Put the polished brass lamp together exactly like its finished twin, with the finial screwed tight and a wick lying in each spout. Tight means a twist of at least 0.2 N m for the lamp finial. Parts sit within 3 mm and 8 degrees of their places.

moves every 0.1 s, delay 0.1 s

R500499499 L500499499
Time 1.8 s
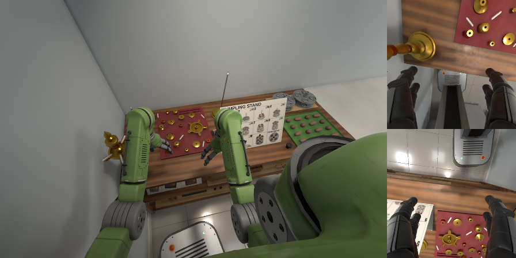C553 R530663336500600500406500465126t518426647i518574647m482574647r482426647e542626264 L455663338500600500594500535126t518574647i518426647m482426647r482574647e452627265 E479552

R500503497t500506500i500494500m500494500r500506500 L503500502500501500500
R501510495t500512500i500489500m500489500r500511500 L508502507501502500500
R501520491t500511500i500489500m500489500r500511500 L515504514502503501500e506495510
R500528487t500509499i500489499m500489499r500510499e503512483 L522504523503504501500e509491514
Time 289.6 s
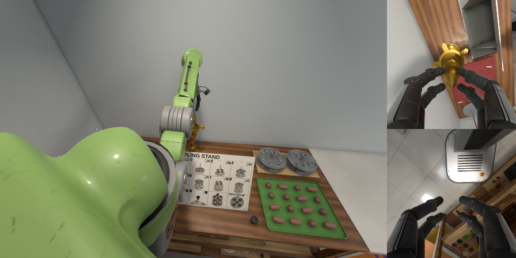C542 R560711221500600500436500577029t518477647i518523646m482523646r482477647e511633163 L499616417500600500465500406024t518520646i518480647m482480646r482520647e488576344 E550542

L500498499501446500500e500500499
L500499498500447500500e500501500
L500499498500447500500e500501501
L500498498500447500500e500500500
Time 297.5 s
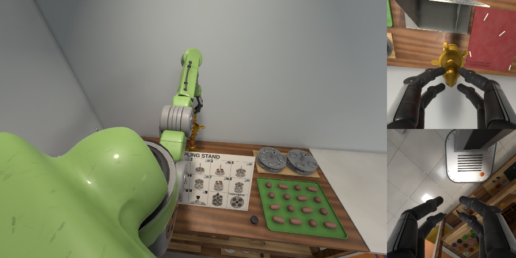C542 R560710221500600500436500577029t518477647i518523646m482523646r482477647e511633163 L499615417500600500400500493024t519520647i518480646m482480646r482520647e488576344 E550542

L500499498500447500500e500499499
L500499498500447500500e500499499
L500499498500447500500e500500500
L500499498500447500500e500501500
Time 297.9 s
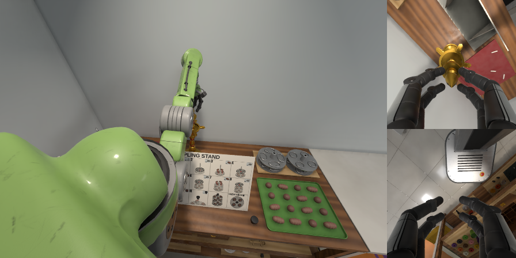C542 R560711221500600500436500577029t518477647i518523646m482523646r482477647e511633163 L499616417500600500433500426024t519520647i518480646m482480646r482520647e488576344 E550542

L500499499500447500500e500501500
L500499499500447500500e500500499
L500498498501447500500e500500499
L500498498501447500500e500500498
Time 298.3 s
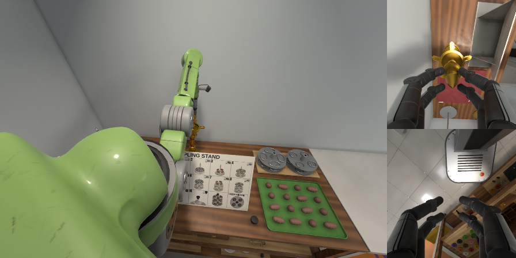C542 R560711221500600500436500577029t518477647i518523646m482523646r482477647e511633163 L499616417500600500504500400024t519520647i518480646m482480646r482520647e488576344 E550542

L500498498500447500500e500501499
L499499498500447500500e500501500
L499499498500447500500e500501499
L500499498500446500500e500500500
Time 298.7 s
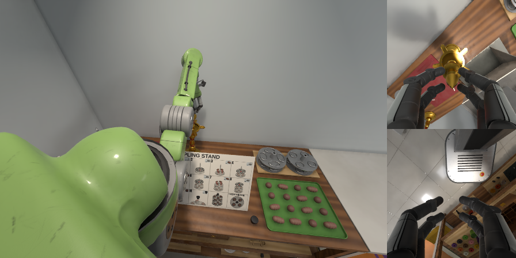C542 R560711221500600500436500577029t518477647i518523646m482523646r482477647e511633163 L499616417500600500572500431024t519520647i518480646m482480646r482520647e488576344 E550542

L500498498501450500500e500500500
L500498498501469500500
L500498498500488500500
hold
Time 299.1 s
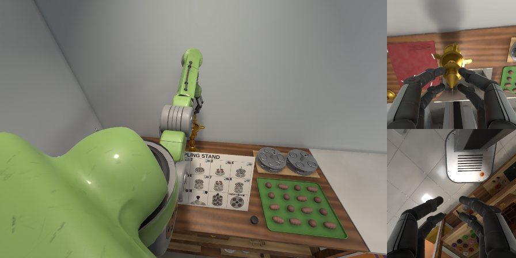C542 R560711221500600500436500577029t518477647i518523646m482523646r482477647e511633163 L499616417500600500598500481024t519520647i518480646m482480646r482520647e488575343 E550542

hold
Lt500497500i500502500m500502500r500497500
Lt500494500i500504500m500504500r500495500
L500499498i500504500m500504500
Lt500494500i500504500m500504500r500495500
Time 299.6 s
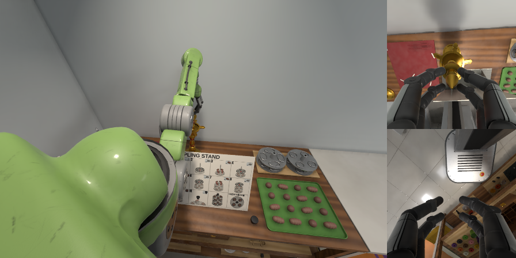C542 R560711221500600500436500577029t518477647i518523646m482523646r482477647e511633163 L499616417500600500598500482020t519517647i518481646m482481646r482518647e488575344 E550542

Lt500494500i500504500m500504500r500495500
Lt500494500i500504500m500504500r500495500
Lt500494500i500504500m500504500r500495500
Lt500494500i500505500m500505500r500495500
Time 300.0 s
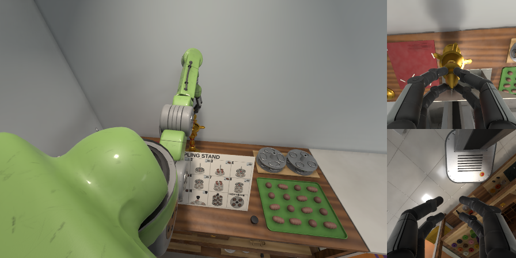C542 R560711221500600500436500577029t518477647i518523646m482523646r482477647e511633163 L499616417500600500598500482007t519510647i518486646m482486646r482512647e488575344 E550542

Lm500505500r500499500
Li500505500m500505500r500500499
L499499498501503500500i500505500m500499500
L499499498501521500500i500505500
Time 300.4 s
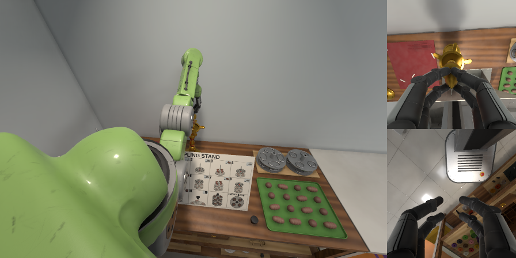C542 R559711221500600500436500577029t518477647i518523646m482523646r482477647e511633163 L499616417500600500598500482000t519505647i518490647m482490647r482511647e488575344 E550542

Re500499500 L500499498500541500500t500492496i500508496m500510496r500490496e500510504
L500499499500551500500t500481490i500524486m500526487r500474487
L500499499500553500500t500472481i500537473m500538474r500462475e500505503
L500499498500553500500t499471479i500540469m500537472r500462472
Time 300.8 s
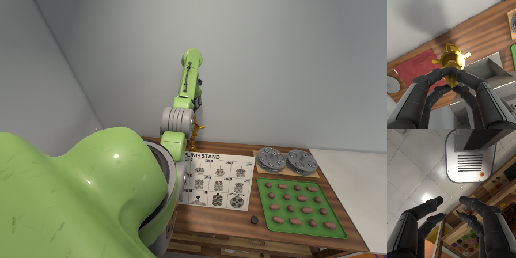C542 R559711221500600500436500577029t518477647i518523646m482523646r482477647e511633163 L499616417500600500578500438000t519503646i518493647m482495645r482507645e488579345 E550542

L500499498500553500500t499472480i500539470r500463473e500500501
L500499499500554500500m500535473e500499501
L500499498500553500500e500499501
L500499498500553500500e500500501
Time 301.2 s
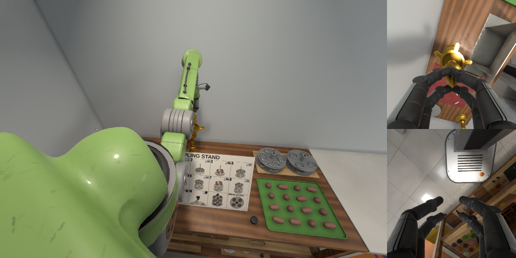C542 R560712221500600500436500577029t518477647i518523646m482523646r482477647e512633163 L499617417500600500512500401000t519502645i518493646m482497644r482506645e488580345 E550542

L499499498500553500500e500499500
L499499498500553500500e500499500
L499499498500553500500e500500501
L499499498500554500500e500500501
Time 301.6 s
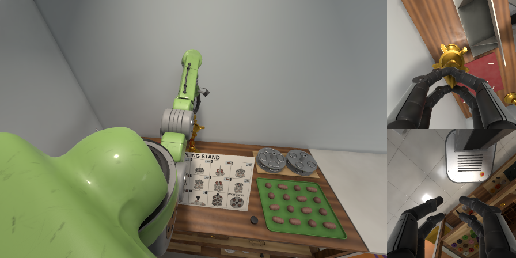C542 R559712221500600500436500577029t518477647i518523646m482523646r482477647e511633163 L499617417500600500440500420000t519502645i518493646m482497644r482506645e488580345 E550542

Re500501500 L499499499500554500500e500498499
L499499499501553500500
Re500502500 L499499499501553500500e500500500
L499499499500554501500
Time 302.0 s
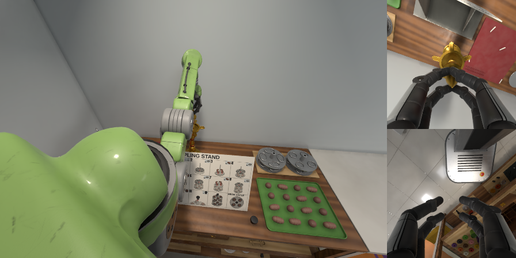C542 R559711222500600500436500577029t518477647i518523646m482523646r482477647e511633164 L499616417500600500401500485000t519502645i518493646m482497644r482506645e488580345 E550542

L499499499500554501500e500500501
L499500499500553500500e500500501
L499499499500553500500e499499500
L499499499500553500500e500500501
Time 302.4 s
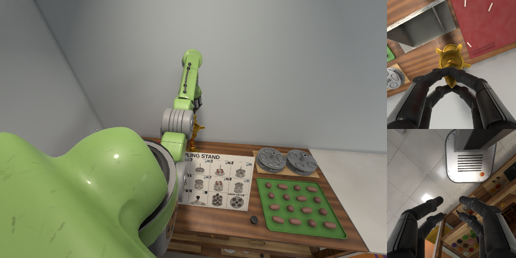C542 R559711222500600500436500577029t518477647i518523646m482523646r482477647e511633164 L499616417500600500419500559000t519502645i518493646m482497644r482506645e488579345 E550542

L499500500501553500500e500500500
L499500499501553500500e500500500
L499499499500554500500
Re500501500 L499500499500554500500e500500500
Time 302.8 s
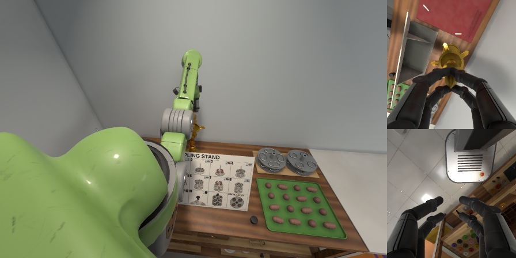C542 R559712222500600500436500577029t518477647i518523646m482523646r482477647e511633164 L499617417500600500483500598000t519502645i518493646m482497644r482506645e488579345 E550542

L499500499500553500500
Re500501500 L499499499501553500500e500500499
L499499499501550500500
L499500499500532500500
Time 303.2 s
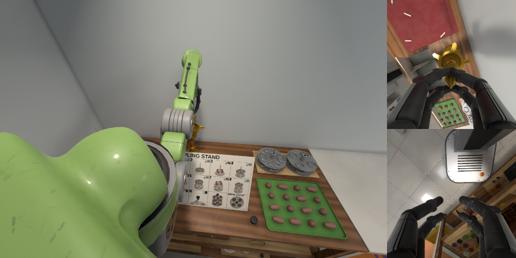C542 R559711222500600500436500577029t518477647i518523646m482523646r482477647e511633164 L499616417500600500557500582000t519502645i518493646m482497644r482506645e488579345 E550542

L499500499
hold
hold
Lt499477483i500536474m500531477r500467477
Lt499492493i500519488m500514491r500484490
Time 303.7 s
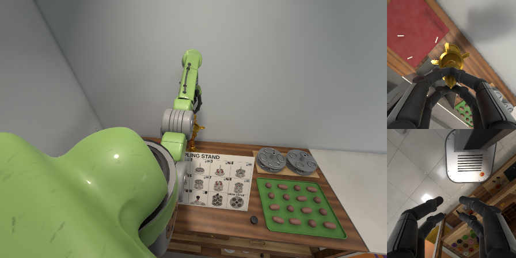C542 R559711222500600500436500577029t518477647i518523646m482523646r482477647e511634164 L499616417500600500578500563000t519502645i518493646m482497644r482506645e488580345 E550542

Lt499511500i500496499m500492501r500506500
Lt500517501i500487501m500484502r500514502
Lt500515502
Lm500486503
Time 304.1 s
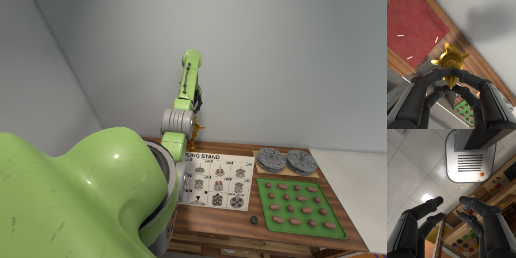C542 R559711222500600500436500577029t518477647i518523646m482523646r482477647e511634164 L499616417500600500578500563005t518511645i518490645m482492644r482510645e488580345 E550542

Lm500494501
Lm500498500
L500498497500489500500
L500499498500468500500m500501500
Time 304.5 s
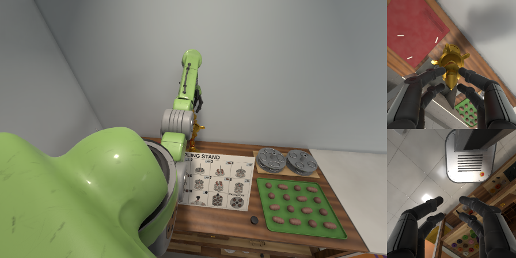C542 R560711221500600500436500577029t518477647i518523646m482523646r482477647e512633163 L499617417500600500578500563023t519520647i518481647m482479647r482520647e489580345 E550542

L500499498501452500500
L499499498501447500500e499494498
L499499498500447500500e499498500
L499498498500446500500
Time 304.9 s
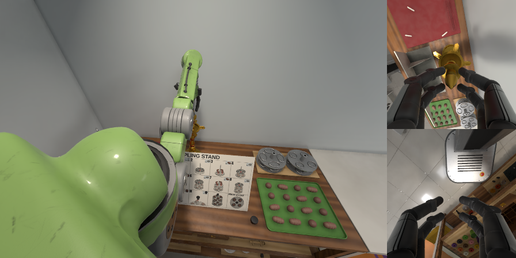C542 R560711221500600500436500577029t518477647i518523646m482523646r482477647e511633163 L499617417500600500529500596024t519520647i518481647m482480647r482520647e488578344 E550542

L500498498500447500500e500498499
L500498498500447500500e500501500
L500499498500447500500e500502501
L500499499500446499500e500500500
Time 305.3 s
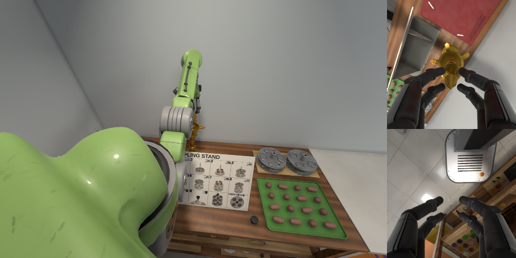C542 R560711221500600500436500577029t518477647i518523646m482523646r482477647e511633163 L499616417500600500454500589024t519520647i518481647m482480647r482520647e488576344 E550542

L500500498500446499500e500500499
L500499498500447500500e500499500
L500499498500447500500e500500500
L500498498500447500500e500500501
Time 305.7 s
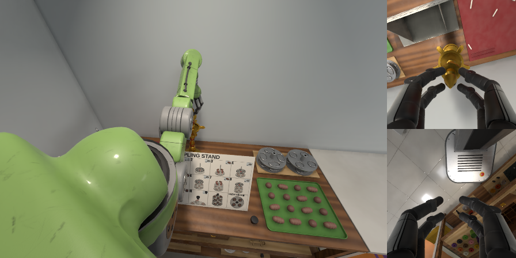C542 R560711221500600500436500577029t518477647i518523646m482523646r482477647e512633163 L499616417500600500405500531024t519520647i518481647m482480647r482520647e488576343 E550542

L500499498500446500500e500500501
L500499499500446500500e500500500
L500499498500447500500e500500500
L500498498500447499500e500500499
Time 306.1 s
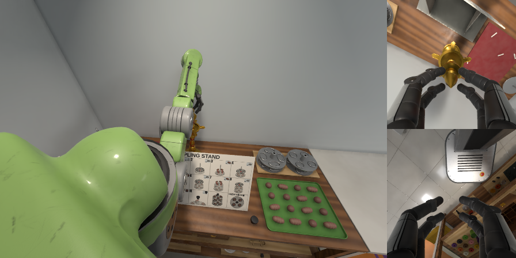C542 R560711221500600500436500577029t518477647i518523646m482523646r482477647e511633163 L499616417500600500411500455024t519520647i518481647m482480647r482520647e488576344 E550542

L500498498500446499500e500500500
L499499498500446500500e500501500
L499499498500446500500e500501500
L500499498500447500500e500500500
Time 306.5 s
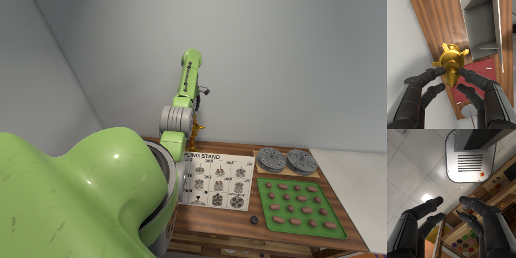C542 R560711221500600500436500577029t518477647i518523646m482523646r482477647e511633163 L499616417500600500468500405024t519520647i518481647m482480647r482520647e488576344 E550542

L500499498500447500500e500500499
L500499498500446500500e500500500
L500499499500446500500e500501500
L500498499500447500500e500500500
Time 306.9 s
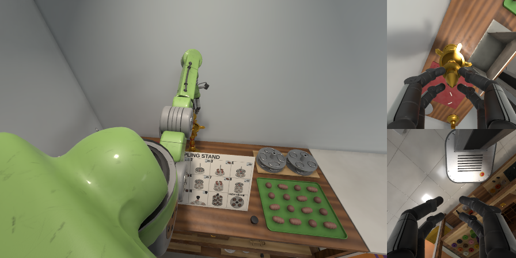C542 R560711221500600500436500577029t518477647i518523646m482523646r482477647e511633163 L499616417500600500544500410024t519520647i518481647m482480647r482520647e488576344 E550542

L500498498501447500500e500500499
L500498498501447500500e500500499
L500499498500458500500
L500499498500478500500
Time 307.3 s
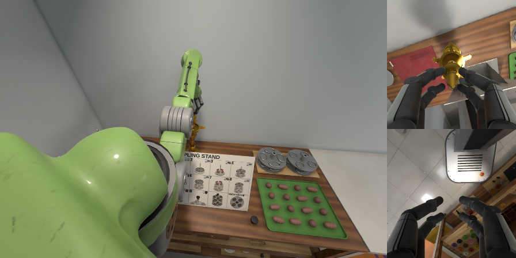C542 R560711221500600500436500577029t518477647i518523646m482523646r482477647e511633163 L499616417500600500594500466024t519520647i518481647m482480647r482520647e488576343 E550542

hold
hold
hold
Lt500495500i500505500m500505500r500495500
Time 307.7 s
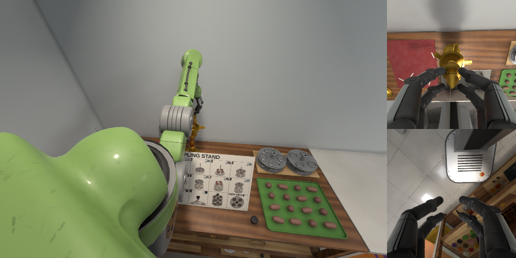C542 R560711221500600500436500577029t518477647i518523646m482523646r482477647e511633163 L499616417500600500599500485024t519520647i518481647m482480647r482520647e488575343 E550542

hold
Lt500495500i500505500m500505500r500495500
Lt500495500i500505500m500505500r500495500
Lt500495500i500505500m500505500r500495500
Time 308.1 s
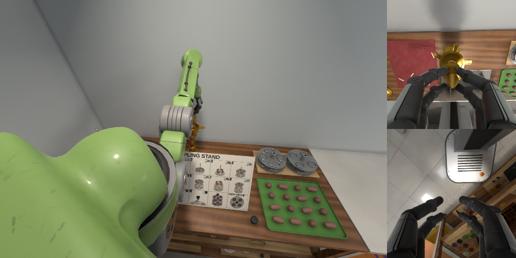C542 R560711221500600500436500577029t518477647i518523646m482523646r482477647e511633163 L499616417500600500599500485013t519515647i518485647m482485647r482515647e488575343 E550542

Lt500495500i500505500m500505500r500495500
Lt500495500i500505500m500505500r500495500
Lt500495500i500505500m500505500r500499500
Lt500495500i500505500m500506500
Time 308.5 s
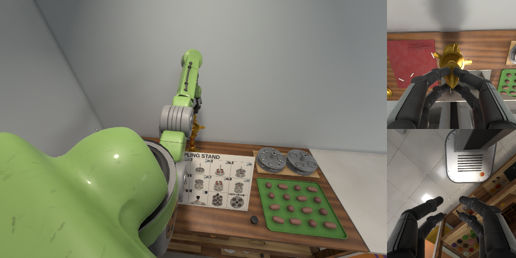C542 R560711221500600500436500577029t518477647i518523646m482523646r482477647e511633163 L499616417500600500599500485001t519509647i518491647m482490647r482511647e488575343 E550542

Lt500496498i500507497m500508497r500491497
Lt500488493i500518490m500518490r500479490
Lt500481488i500527482m500528482r500470482
Re500500501 L500498499500512500500t500477486i500531479m500531479r500467479e500505502
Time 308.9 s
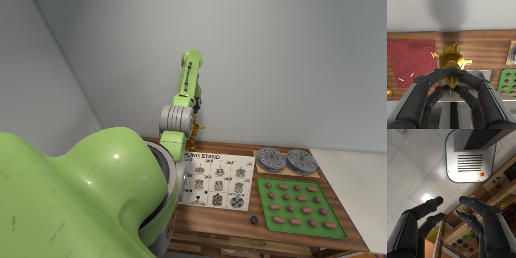C542 R560711221500600500436500577029t518477647i518523646m482523646r482477647e511633163 L499616417500600500599500485000t519506646i518495646m482495646r482507646e488575343 E550542

L500498499500532500500t499475485i500534477m500533477r500465477
L499498499500547500500t499473483i500537473m500536473r500463473
L499498499500553500500t499472481i500538471m500537471r500461471
L499498498500554500500e500503501
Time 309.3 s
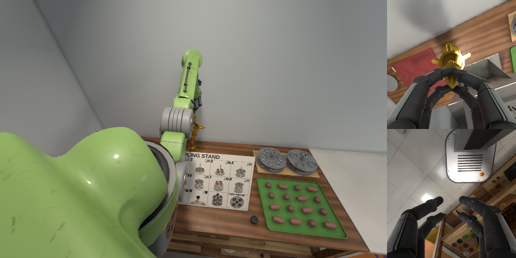C542 R560711221500600500436500577029t518477647i518523646m482523646r482477647e511633163 L499616417500600500580500441000t519505645i518495645m482496645r482506645e488578344 E550542

L499498498501554500500t499473482m500537472
L499498498501554500500e500501501
Re500500500 L499498498500554500500e500497500
L499498498500553500500
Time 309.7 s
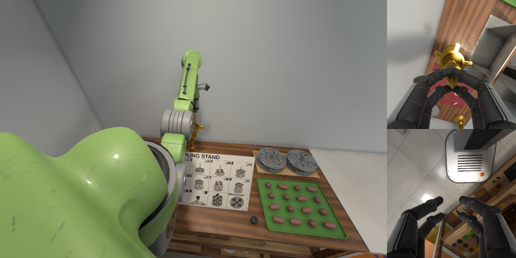C542 R559711221500600500436500577029t518477647i518523646m482523646r482477647e511634163 L499617417500600500515500401000t519504645i518495645m482496645r482505645e488580344 E550542

L499498498500553500500e501500502
Re501500500 L499498498500553500500e500497500
L499498498500554500500
Re500502500 L498498498500553500500e500499501
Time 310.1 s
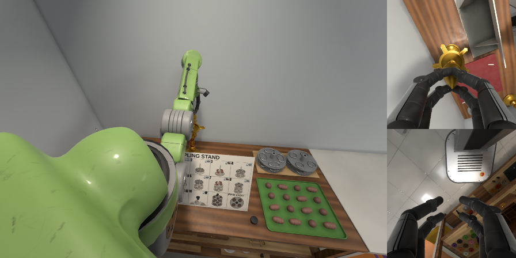C542 R559711221500600500436500577029t518477647i518523646m482523646r482477647e511633163 L499617417500600500442500419000t519504645i518495645m482496645r482505645e488580344 E550542

L498498499501554501500e500499501
L498498499501553501500e500499501
L498498498500553500500e500499501
L498498499500553500500e500498501
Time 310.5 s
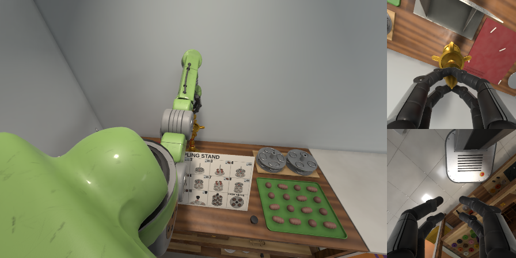C542 R559711222500600500436500577029t518477647i518523646m482523646r482477647e511633163 L499616417500600500401500483000t519504645i518495645m482496645r482505645e488580345 E550542

L498498499500554500500e500498501
L499498499500554500500e500499500
L499498499501553501500e500500501
L498499499501553501500e500500500
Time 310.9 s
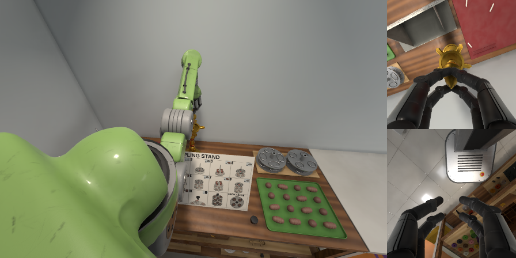C542 R559711221500600500436500577029t518477647i518523646m482523646r482477647e511633163 L499617417501600500418501557000t519504645i518495645m482496645r482505645e488579345 E550542

L498499499500554500500
L498498499500553500500e500500502
L498498499500553500500e500499500
L499499499501553500500e500499500
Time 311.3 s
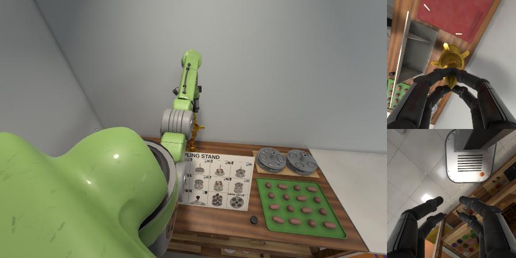C542 R559711221500600500436500577029t518477647i518523646m482523646r482477647e511634163 L499617417500600500481500598000t519504645i518495645m482496645r482505645e488580345 E550542

L499499499501554500500e500500500
L499499499501554500500
Re500501500 L499499499500553500500e500501501
L499499499500542500500
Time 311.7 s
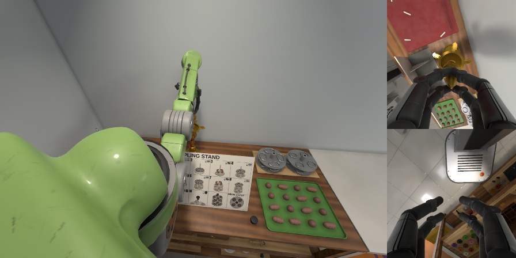C542 R559712222500600500436500577029t518477647i518523646m482523646r482477647e511634164 L499617417500600500556500583000t519504645i518495645m482496645r482505645e488581345 E550542

L499499499500521500500
hold
hold
Li500538472m500536472r500462472
